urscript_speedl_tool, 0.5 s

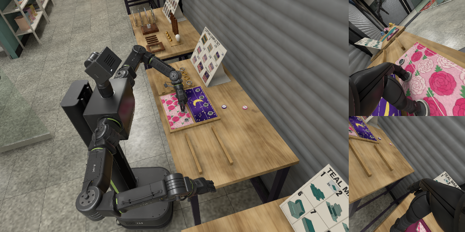R -12 867 441, 0 100 0, 85 0 53, 81, tips 13 -10 103, 18 89 104, 3 89 105, -11 90 102, -24 88 86. L -89 1043 1156, 1 100 -2, -28 2 96, 60, tips 13 -1 104, 20 -74 105, 6 -73 105, -8 -34 54, -18 -33 49. Base. Camera 1065, -9 70 71, 99 13 0

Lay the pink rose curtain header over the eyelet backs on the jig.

speedl(in_tool([0.000, 0.000, 0.000, 0.00, 0.00, 0.00]), a=5) # right
rq_move(0) # right
set_thumb([0.000, 0.000, 0.000]) # right
set_index([0.000, 0.000, 0.000]) # right
set_middle([0.000, 0.000, 0.000]) # right
set_ring([0.000, 0.000, 0.000]) # right
set_little([0.000, 0.000, 0.000]) # right
speedl(in_tool([0.003, 0.000, -0.012, 0.00, 0.00, 0.00]), a=5) # left
rq_move(76) # left
set_thumb([0.000, -0.003, 0.000]) # left
set_index([0.000, 0.000, 0.000]) # left
set_middle([0.000, 0.000, 0.000]) # left
set_ring([0.000, 0.000, 0.000]) # left
set_little([-0.001, 0.000, 0.003]) # left
set_base([0.000, 0.000, 0.000])
